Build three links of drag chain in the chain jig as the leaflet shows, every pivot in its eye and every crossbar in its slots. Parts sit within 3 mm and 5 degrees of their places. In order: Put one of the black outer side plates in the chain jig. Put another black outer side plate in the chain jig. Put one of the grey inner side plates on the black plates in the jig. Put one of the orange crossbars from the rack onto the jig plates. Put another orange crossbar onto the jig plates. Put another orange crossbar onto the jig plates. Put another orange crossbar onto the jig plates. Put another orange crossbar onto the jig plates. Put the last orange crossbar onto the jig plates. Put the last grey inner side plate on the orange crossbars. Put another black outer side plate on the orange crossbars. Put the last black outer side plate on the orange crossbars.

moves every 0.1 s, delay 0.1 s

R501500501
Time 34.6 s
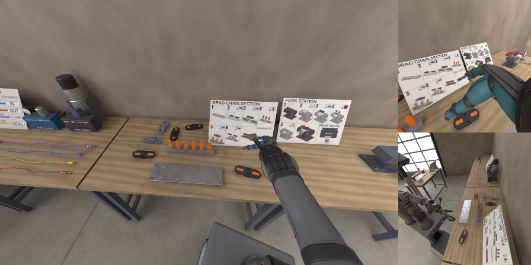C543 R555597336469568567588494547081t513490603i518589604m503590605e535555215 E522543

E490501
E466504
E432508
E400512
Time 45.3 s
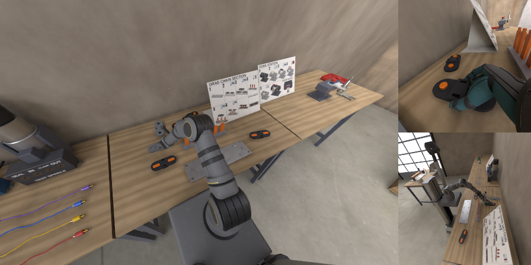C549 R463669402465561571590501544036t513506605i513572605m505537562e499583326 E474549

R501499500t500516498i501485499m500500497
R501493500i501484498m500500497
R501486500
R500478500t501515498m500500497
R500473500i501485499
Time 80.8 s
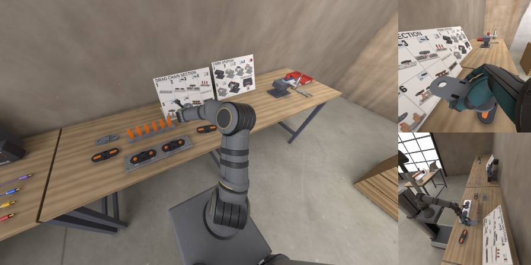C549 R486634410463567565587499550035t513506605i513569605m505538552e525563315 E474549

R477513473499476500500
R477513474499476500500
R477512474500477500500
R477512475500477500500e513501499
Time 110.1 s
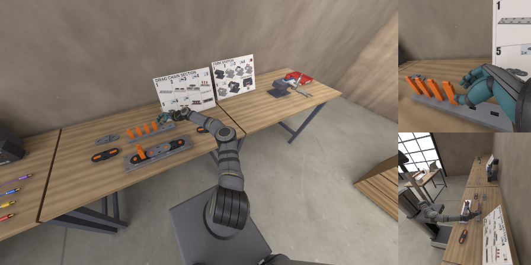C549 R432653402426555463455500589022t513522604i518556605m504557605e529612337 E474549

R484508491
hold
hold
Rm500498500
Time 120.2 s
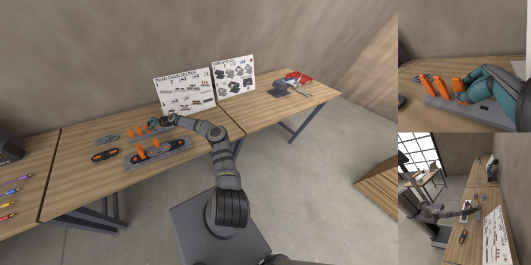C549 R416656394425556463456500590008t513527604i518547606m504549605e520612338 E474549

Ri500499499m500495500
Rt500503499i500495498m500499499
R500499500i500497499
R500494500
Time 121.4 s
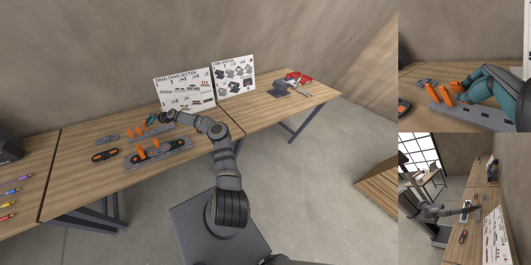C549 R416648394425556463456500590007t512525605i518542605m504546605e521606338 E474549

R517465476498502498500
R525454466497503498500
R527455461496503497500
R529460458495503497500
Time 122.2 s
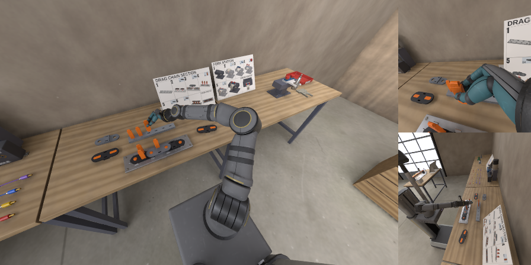C549 R431626373426557465463509592007t512525605i518542606m504546605e539575324 E474549

R528527458495503497500
R520544471
R512553484498500499500
R505550493
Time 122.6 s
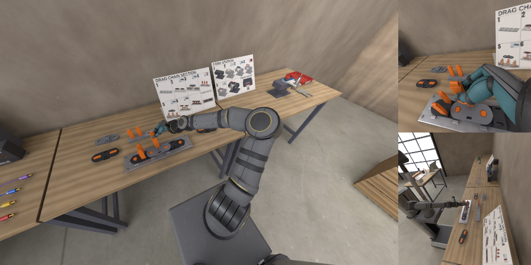C549 R441633358426558465468516593007t512525605i518542606m504546605e547569316 E474549

R502540497
R501523499
R501510500
hold
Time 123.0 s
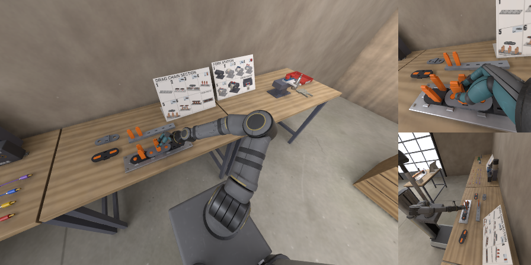C549 R443648356427558464467516593007t512525605i518542606m504546605e548577321 E474549

R500500500
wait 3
R499501501
R498503501
R497505501
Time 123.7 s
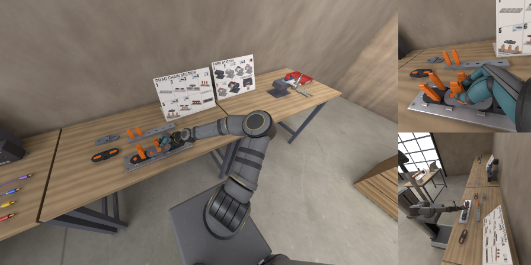C549 R443649356427558464467517593007t512525605i518542606m504546605e548577322 E474549

R498506501
R499506501
R500507501
R500507500500501500500
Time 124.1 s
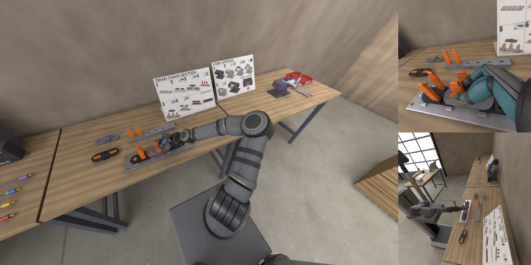C549 R442651356427558464467517593007t512525605i518542606m504546605e547579323 E474549

R501507500
hold
R501502500
hold
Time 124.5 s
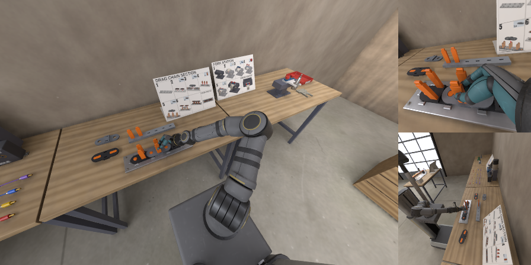C549 R442653356427558464468516593007t512525605i518542606m504546605e547580324 E474549

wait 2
Rt501502500i500499500
Rt499500500i500501500
Rt500499500m500501500
Rt500498500i500502501m500502500
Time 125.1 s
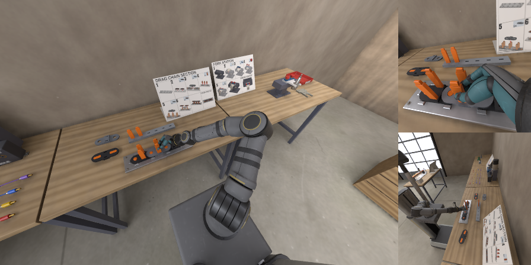C549 R442653356427558464468516593007t512525605i518543606m504546605e547580324 E474549

Rt500498500m500503500
Rt500497500i500503500m500504500
Rt500496499i500508499m500507500
Rt501499499i500513500
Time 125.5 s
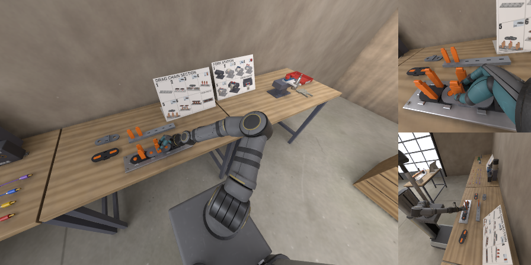C549 R442653356427558464468517593012t512522605i518545606m504549605e547580324 E474549

Rt501501500i500509500
Rt501503500
R506496503
R517489508
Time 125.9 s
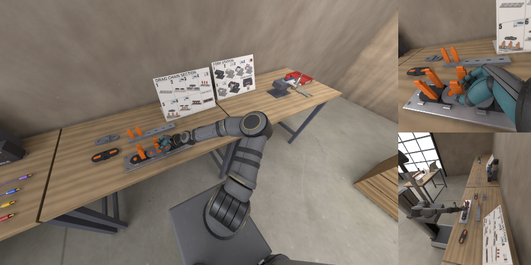C549 R442653356427558465468516593021t512521604i518555606m503555605e547580324 E474549

R520480516t500497500i500503499m500504500
R514472524501500500500
R501468532i500503500
R488468538501499501500
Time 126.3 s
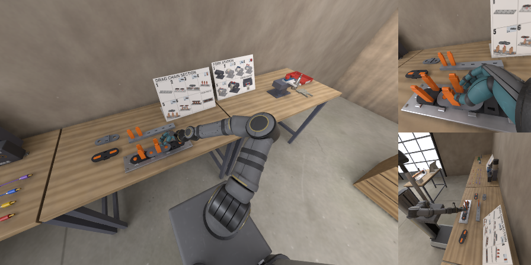C549 R447649359427558465468516593022t513522604i518556605m503557605e551579321 E474549

R477471542501498501500
R470477544502498502500e472512521
R465485544503498502500e468520525
R462493544504497503500e465529527
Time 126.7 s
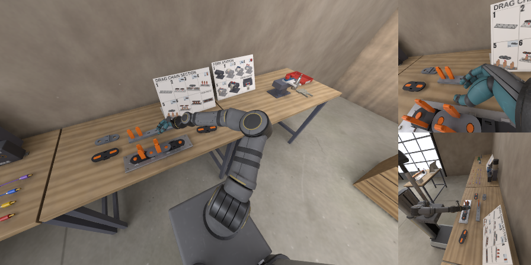C549 R441638374427558464466515593026t512520604i518559605m503559605e545579324 E474549

R460502542505496503500
R459510539506496504500
R460522531506496504500
R464536521506496504500
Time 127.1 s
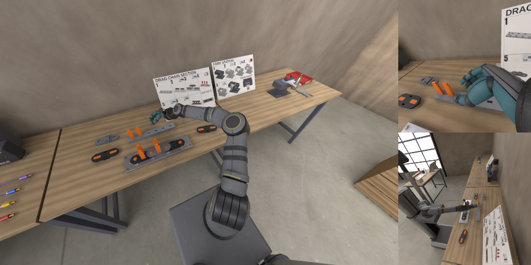C549 R428637389427557463461509592026t512520604i518559606m503559605e532591333 E474549

R469540509505496504500
R474535500504497503500
R482523496
R490511497
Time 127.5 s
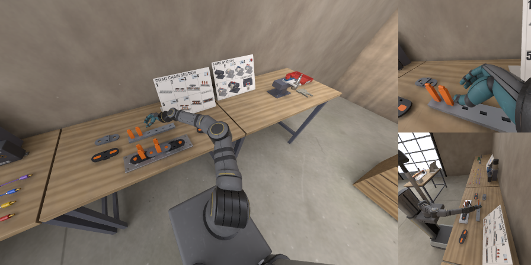C549 R417647394426556462456502590026t512520604i518559606m503559605e521606337 E474549

hold
hold
hold
hold
hold
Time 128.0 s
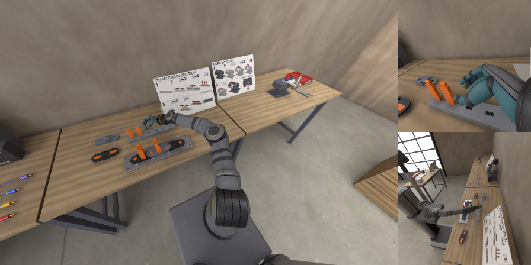C549 R413651393426556463455501589026t512520604i518559606m503559605e519609338 E474549

hold
R492504495t500501500i500499500
R483508491t500502500i500498500
R476511487i500497500m500499500
R477511488501500500500m500500501
R484508491t500501500m500499500
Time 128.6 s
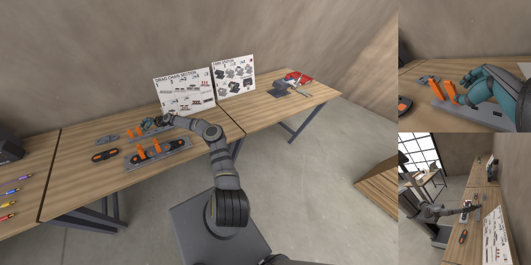C549 R409654391426556463455501589024t513521604i518557606m503559605e515610337 E474549

Rt500499500
Rt500501500i500499500
Ri500497500m500498500
Rt500504500i500494500m500496500
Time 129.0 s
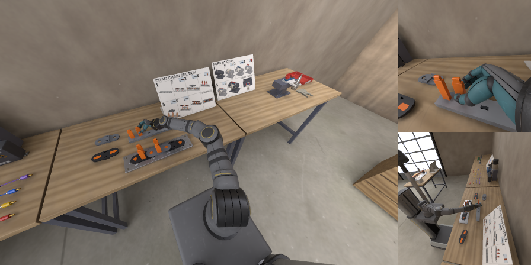C549 R405656388426556463455500589023t513522604i518555605m503558605e513610337 E474549

Rt500504500i500494500m500496500
Rt500504500i500494500m500495500
Rt500504500i500494499m500496500
Rt500504500i500494500m500496500
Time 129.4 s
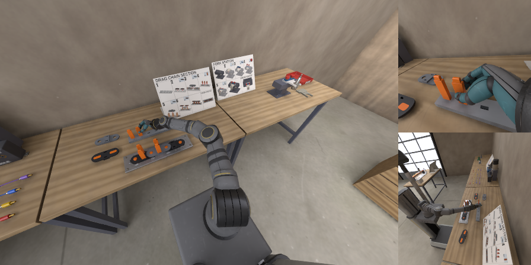C549 R405656388426556463455500589013t513526604i518549606m504554605e513610337 E474549

Rt500504500i500494500m500495500
Rt500499500i499500500
Ri499500499m500495500
Ri499500499m500495500
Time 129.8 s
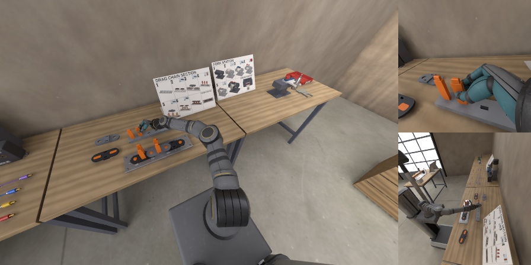C549 R405656388426556463455500589007t513527605i518546607m504548605e513610337 E474549

Ri500502499m500495500
Rt500504499i500497499m500500499
R500499500i500495498m500501499
R500494500
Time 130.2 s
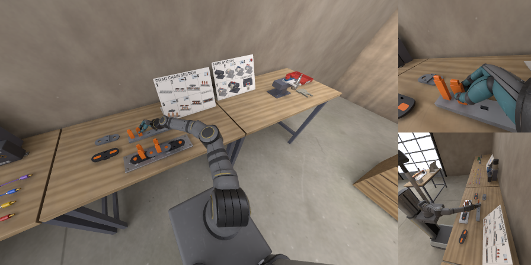C549 R405656388426556463455500589007t513525605i517543606m503545605e513610337 E474549

R500487500
R501480500
R501476500
R501482500
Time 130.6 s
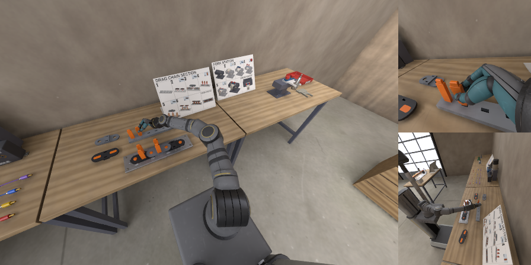C549 R405652388426556463455500590007t512524605i517540605m503546605e513608337 E474549

R500489500
hold
hold
hold
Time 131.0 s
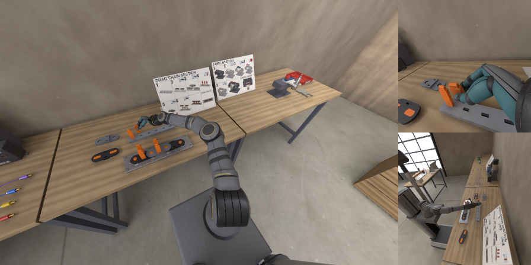C549 R405648388426556463455500590007t511524605i517540605m503546605e513605337 E474549

R521498495497501499500
R542497489494502497500
R558496485493503496500
R562496484493503496500
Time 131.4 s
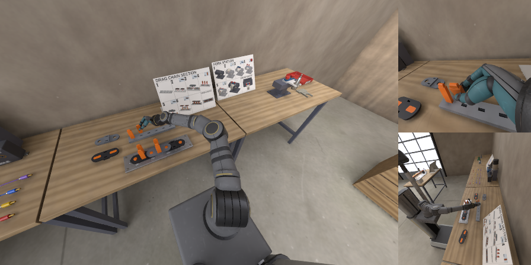C549 R411647387426556463457503590007t511524605i517540605m503546605e519601337 E474549

R562496484493503496500
R562496483493502497500
R561496483493502497500
R561496483493502496500
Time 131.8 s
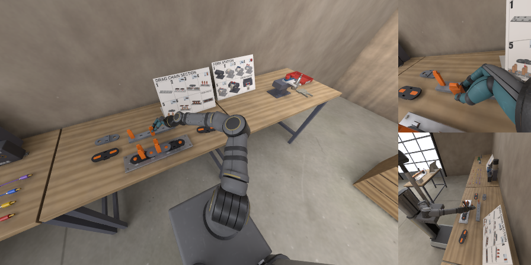C549 R432646382427556461461512591007t511524605i517540605m503546605e537591333 E474549

R561496484493502496500e545485473
R559498484493502496500
R543506489494502497500
R525514493
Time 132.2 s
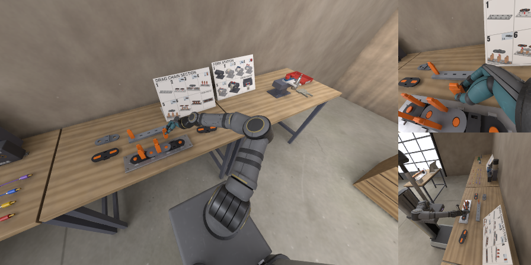C549 R453645376428556459465521591007t511524605i517540605m503546605e553586324 E474549

R510513497
R503508499
hold
hold
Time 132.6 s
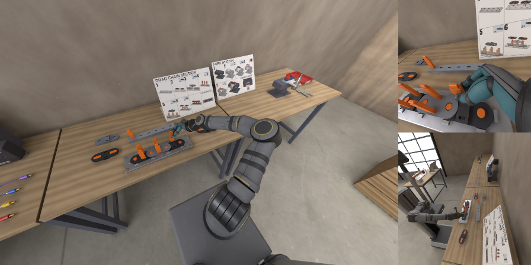C549 R459648374428556458466524591007t511524605i517540605m503546605e557587322 E474549

hold
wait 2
R500501501
R500503501
R499504501
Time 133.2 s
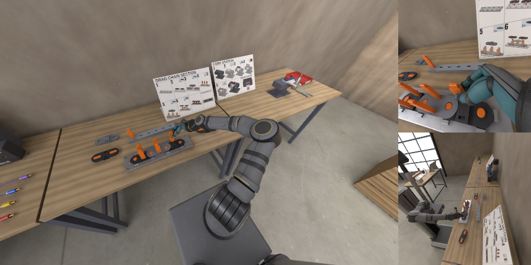C549 R459649374429556458466524591007t511524605i517540605m503546605e557587322 E474549

R498505501
R498506501499501499500
R499507501499502498500
R499507501499502497500
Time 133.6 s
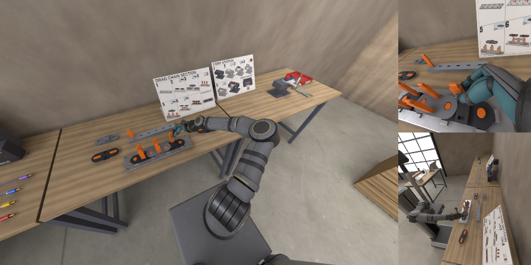C549 R459651374429556458466525591007t511524605i517540605m503546605e556588323 E474549

R499507501499502497500
R499505501
hold
R500501500
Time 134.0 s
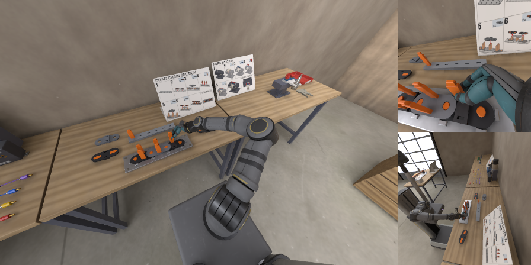C549 R458653375429558459469527591007t512524605i517540605m503546605e554586323 E474549

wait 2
R500497500
R501493500
hold
R500495500
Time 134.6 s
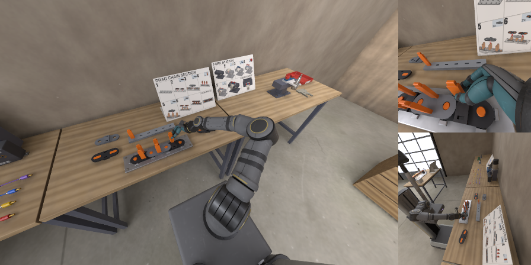C549 R458652375429558459469527591007t512524605i517540605m503546605e554585323 E474549

hold
hold
hold
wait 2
R500502500
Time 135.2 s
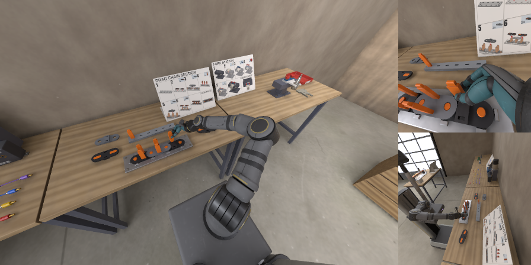C549 R458651375429558459469527591007t511524605i517540605m503546605e554585323 E474549

R499504500
R498506501
R498506501
R499505501
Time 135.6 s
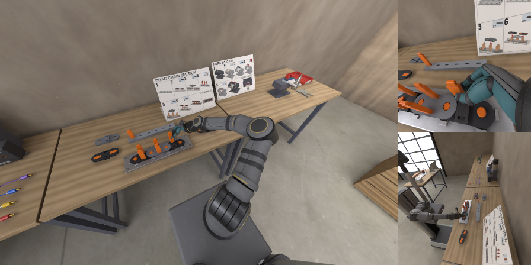C549 R458652375429558459469527591007t511524605i517540605m503546605e554585323 E474549

R500504500
hold
hold
hold
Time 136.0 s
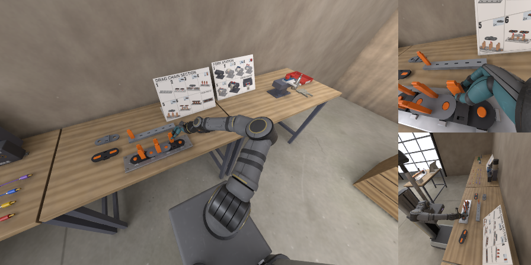C549 R458654375429558459469527591007t511524605i517540605m503546605e554586324 E474549

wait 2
R501502500499501501500
R502504500499502502500
R502506500499503502500
R502505500500503502500
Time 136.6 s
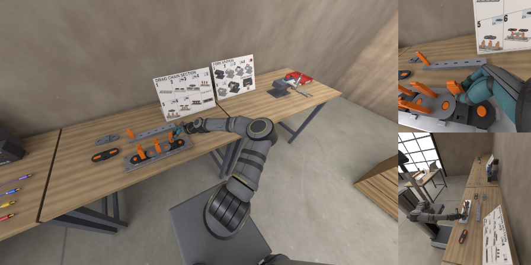C549 R458655375428557460470527591007t511524605i517540605m503546605e554587324 E474549

R501504500
hold
R500501501500501500500t502506499i500499500m500499500
hold
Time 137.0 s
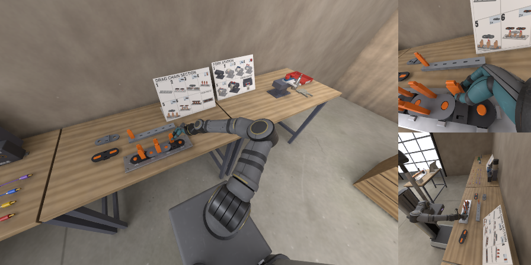C549 R458656375426556461472527592007t512523605i517540605m503546605e555589324 E474549

hold
hold
Rt500502500i500499500
Rt500499500m500499500
Ri500501500m500501500
